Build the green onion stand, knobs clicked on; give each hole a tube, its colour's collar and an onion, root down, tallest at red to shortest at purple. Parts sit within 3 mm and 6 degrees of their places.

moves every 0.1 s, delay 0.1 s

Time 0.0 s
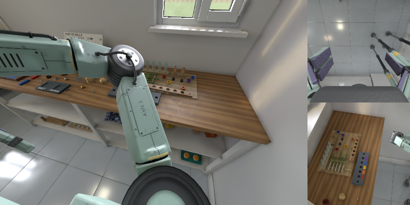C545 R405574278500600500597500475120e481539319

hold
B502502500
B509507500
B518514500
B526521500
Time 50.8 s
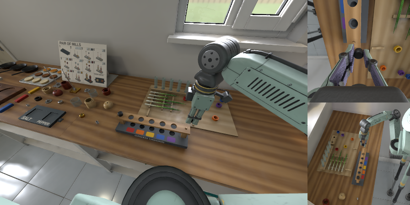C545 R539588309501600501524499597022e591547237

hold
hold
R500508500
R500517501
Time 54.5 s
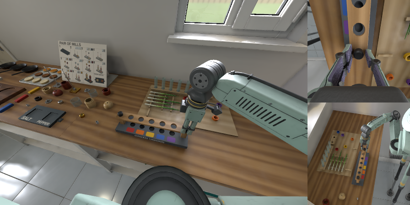C545 R538600309500600500524500597036e592552238

R500476504
R496477522e494483522
R491484542e492480542
R488491554e490483553
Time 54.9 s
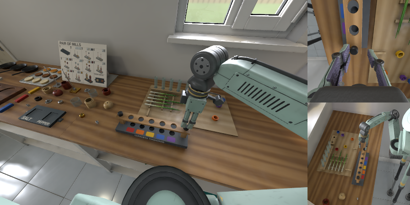C545 R536591318500600500524500597044e590545247

R489495555e488488553
R489496556e489501556
R489497557e488510558
R488499557e484508554
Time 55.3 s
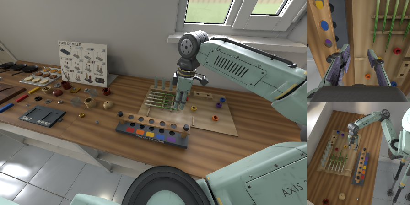C545 R531589342500600499524501597044e585545271

R488499557e479502549
R489499556e476500545
R489499556e473501544
R489499557e469503545
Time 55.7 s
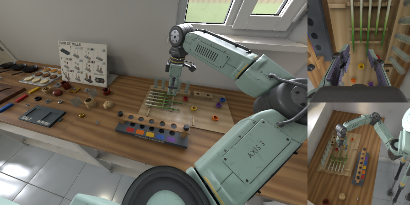C545 R526588366500600499524501597044e574545292

R489500556e467504541
R489501557e462506543
R489503555e460507540
R490507552e459509536
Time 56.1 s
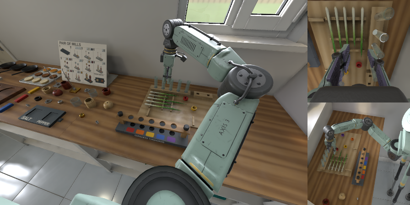C545 R521588389500600499524501597044e558547310

R491510547e458510533
R495508528
hold
R501501501
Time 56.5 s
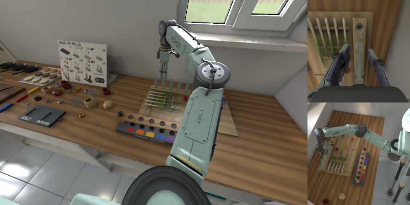C545 R519591402500600499524501597044e546550319

hold
R500503501
R501512500
R503522500
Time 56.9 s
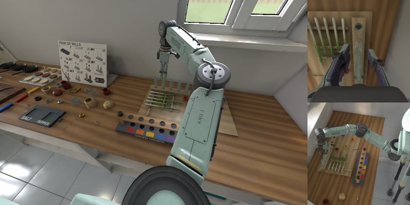C545 R519593402500600500524500597044e548551319

R502524500
R500519500
R500510500
hold
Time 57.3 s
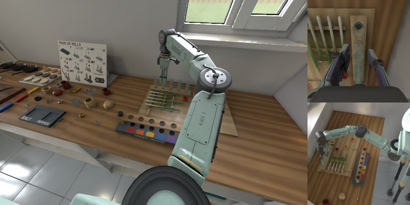C545 R519601402500600500524500597044e550555319

hold
R500500500500500500475
hold
hold
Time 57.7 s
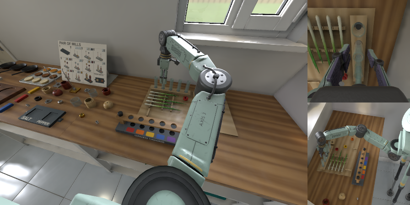C545 R520601402500600500524500597038e550555319

hold
hold
hold
hold
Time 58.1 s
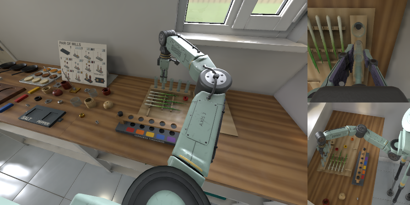C545 R520601402500600500524500597023e550555319

hold
R500481500e494489500
R498465497e491481498
R489464482e503479490
R480476465e517483483
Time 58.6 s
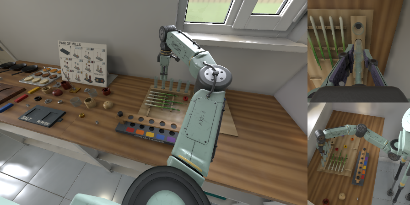C545 R519592401500600500524500597023e549549317

R475484456e522486480
R473488454e519488480
R472490453e516488481
R473491454e512488483
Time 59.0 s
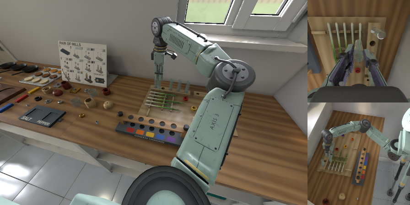C545 R508585383501600501524499597023e558543308

R473491453e510489485
R473492453
R472492453e507502495
R472492453
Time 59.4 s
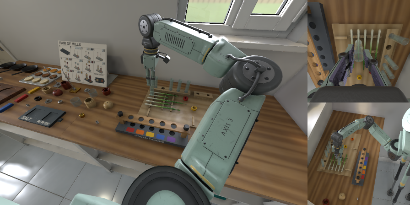C545 R497581363501600501524499597023e562540303

R472492453
R472492453
R473494453e498497500
R473496453e496502505
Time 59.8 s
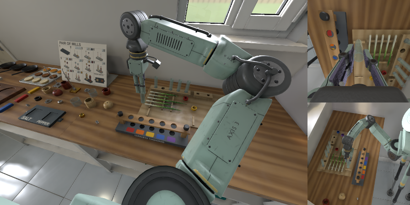C545 R485578343501600501524499597023e562539301

R474500455
R476503461
R485503476
R494501491
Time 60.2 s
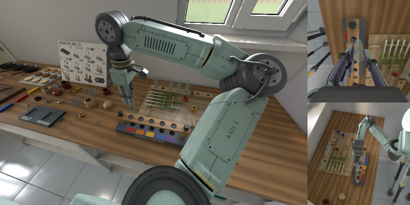C545 R475578326501600501524499597023e560538303

hold
hold
R500506500
R501513500
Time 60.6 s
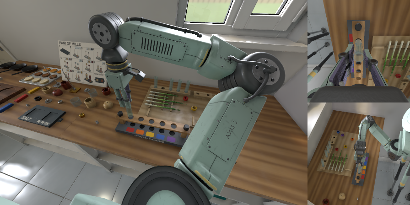C545 R474578325500600500524500597023e560538303

R501521500e504507501
R500528500e505509502
R500535500e505512504
R500536500e505514504
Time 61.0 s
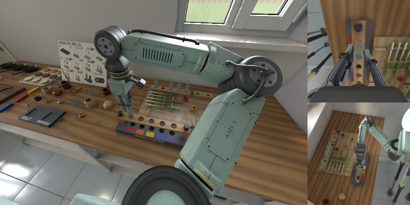C545 R475589325500600500524500597023e561542305

R500530500e504511503
R500520500
R500509500
hold
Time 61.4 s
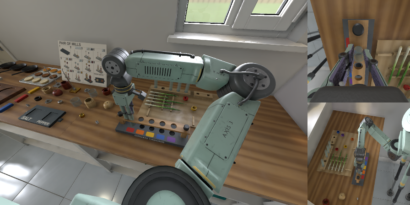C545 R475600325500600500524500597023e563546306

hold
R500500500500500500511
hold
hold
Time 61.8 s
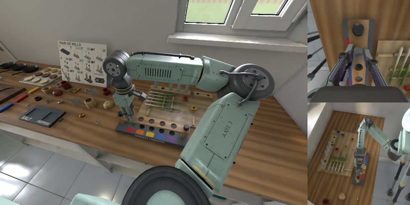C545 R475600325500600500524500597027e563546306

hold
R500490500500500500510
R500473500
R508467510
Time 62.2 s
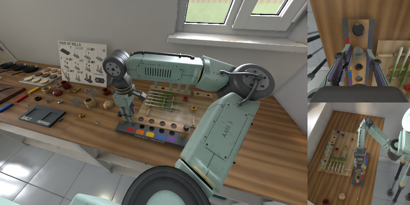C545 R475597325500600500524500597041e562544305

R520475526e507498492
R530489539e511505492
R535495544e511510495
R535498544e510511497
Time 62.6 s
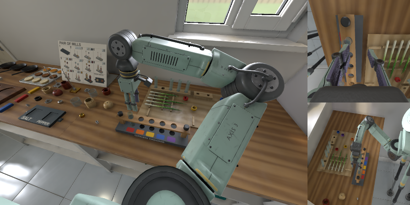C545 R484588337500600500524500597044e566546302

R534499544e506509499
R535500545e504508501
R536500545e501507503
R535500544e499506504
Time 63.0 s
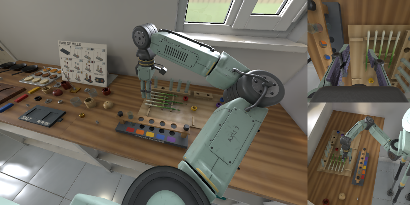C545 R499587356500600499524501597044e568550303

R534500544e497507506
R535501546e494505508
R535502547e491504510
R535502545e488503512
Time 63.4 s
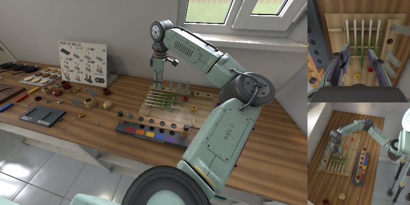C545 R513587374500600499524501597044e565552306

R535503545e485503514
R533506543e483504515
R531510541
R524509531
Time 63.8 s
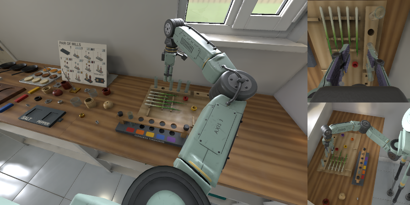C545 R528589393499600499524501597044e557554313

R512506515
hold
hold
hold
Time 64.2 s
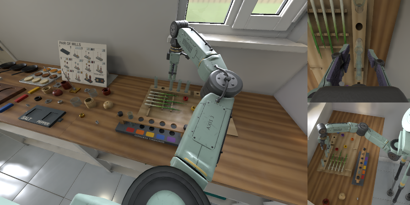C545 R532591399500600500524500597044e556555315

hold
R500512501
R501523501
R501525501
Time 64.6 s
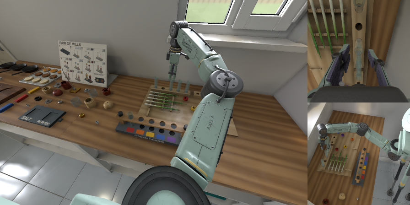C545 R532594399500600500524500597044e557558315

R501519500
R500510499
Re501499499
hold
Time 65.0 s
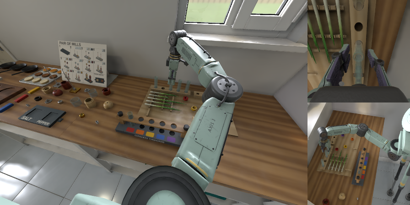C545 R533601399500600500524500597044e559560315

R500499500500500500475
hold
hold
hold
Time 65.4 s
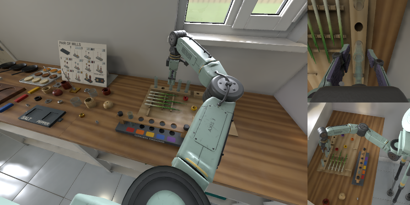C545 R533601399500600500524500597037e558559315

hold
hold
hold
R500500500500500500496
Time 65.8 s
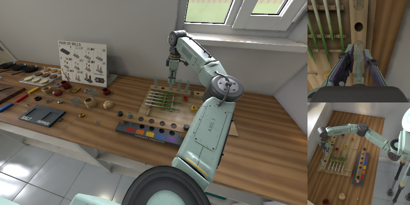C545 R533601399500600500524500597023e558559315

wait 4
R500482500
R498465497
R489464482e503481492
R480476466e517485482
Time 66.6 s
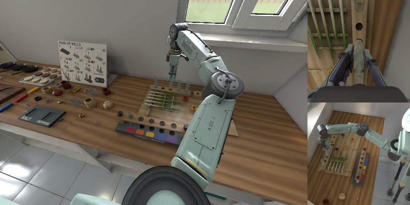C545 R531590396500600500524500597024e558554313

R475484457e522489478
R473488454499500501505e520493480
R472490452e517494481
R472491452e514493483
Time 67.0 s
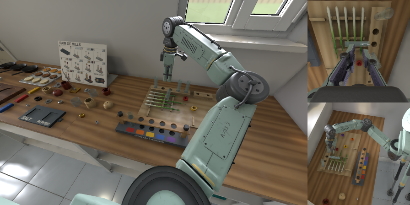C545 R520584377501600501524499597019e567551304

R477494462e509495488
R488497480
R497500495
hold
